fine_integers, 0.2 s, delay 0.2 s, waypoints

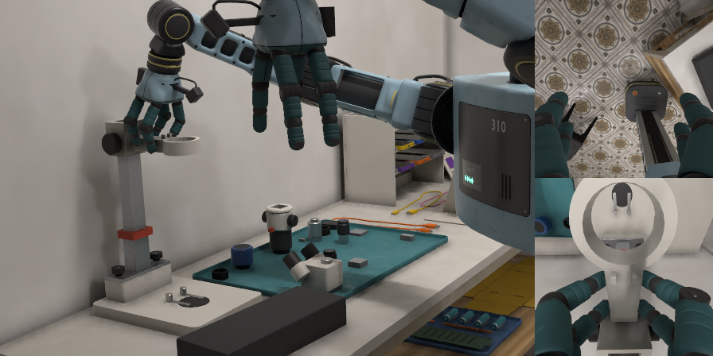R 544 -453 319, 18 -21 -96, 78 62 1, 25, tips 19 -21 130, 19 21 131, -19 21 131, -19 -21 131. L 495 237 430, 0 0 -100, 0 -100 0, 112, tips 19 66 131, 19 -66 131, -19 -66 131, -19 66 131. Base. Camera 773 1108 567, -27 -94 -20, -96 28 -5
54352,-45335,31905,12503,25924,-1665,2503,1853,-2062,12994,1857,2061,13062,-1857,2060,13063,-1857,-2069,13085,49510,23675,42955,-31405,2,41,11170,1856,6610,13104,1857,-6612,13102,-1857,-6611,13103,-1857,6613,13101,0,0,0

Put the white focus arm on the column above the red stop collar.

54279,-45196,31428,12441,25852,-1803,1014,1853,338,11994,1857,-1939,10562,-1857,-1833,10666,-1857,1911,10699,49438,23728,42964,-31421,4,13,11170,1856,6610,13104,1857,-6612,13102,-1857,-6611,13103,-1857,6613,13101,-28,-6,-3
